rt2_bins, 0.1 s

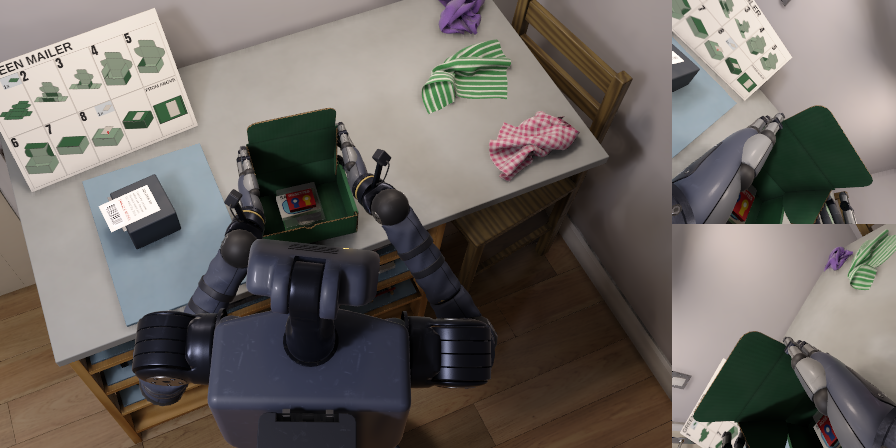R 564 20 1016, 27 96 -10, 91 -29 -31, 30, tips 56 104 74, 27 144 97, 5 154 101, -18 147 92, -39 123 85. L 536 84 1009, 70 -72 -7, -68 -69 26, 29, tips 55 -104 74, 27 -143 96, 5 -153 102, -16 -146 96, -39 -124 84. Base. Camera -381 -41 2307, 52 1 -86, 2 -100 0

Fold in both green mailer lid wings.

0 122 127 125 128 124 128 176 128 128 128 128 128 128 128 128 128 128 128 128 128 128 128 123 127 125 128 128 128 177 128 128 128 128 128 128 128 128 128 128 128 128 128 128 128 128 128 128
